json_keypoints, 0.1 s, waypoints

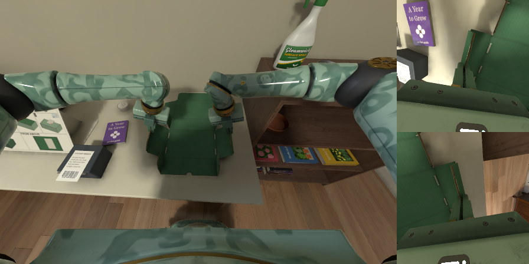R 471 -123 889, 0 -30 -95, -3 -95 30, 3. L 479 190 890, 1 31 -95, -3 -95 -31, 3. Base. Head 0 54. Camera 158 0 1314, 58 0 -81, 0 -100 0
{"right": {"points": [471.4, -86.2, 1003.2, 471.3, -111.7, 885.4, 470.6, -133.6, 892.4]}, "left": {"points": [477.9, 153.2, 1004.3, 479.0, 179.3, 886.6, 479.6, 200.8, 893.6]}, "base": [0.0, 0.0, 0.000], "head": [0.002, 0.948]}

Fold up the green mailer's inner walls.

{"right": {"points": [471.4, -120.3, 986.8, 471.6, -118.2, 864.2, 470.3, -167.2, 873.5]}, "left": {"points": [481.2, 187.5, 988.0, 480.8, 185.7, 865.5, 481.8, 234.4, 874.8]}, "base": [-0.2, 0.1, -0.001], "head": [0.004, 0.947]}
